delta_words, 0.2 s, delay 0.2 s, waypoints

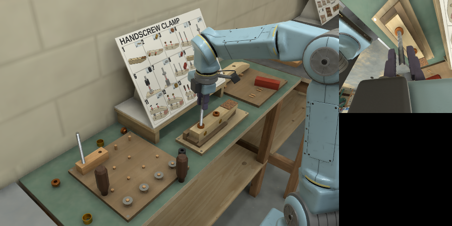R 109 520 794, 1 100 0, -41 0 91, 20. Base. Camera 665, 0 57 82, 100 0 0

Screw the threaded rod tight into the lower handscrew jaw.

R right 4 away 6 ccw 46 close 1 B500499500
